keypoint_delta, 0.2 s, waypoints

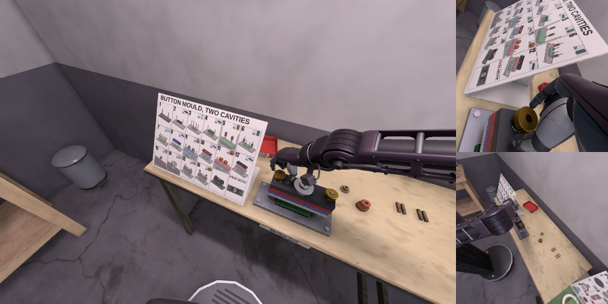R 157 407 300, 0 100 0, -60 0 80, 27, tips 13 12 105, 12 67 106, 5 36 62, -9 34 55, -18 33 50. Base. Camera 561, 0 72 69, 100 0 0

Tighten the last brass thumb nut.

R500500500503500497496500504t500500500i500500500m499500499r500500499l500500500 B500500500
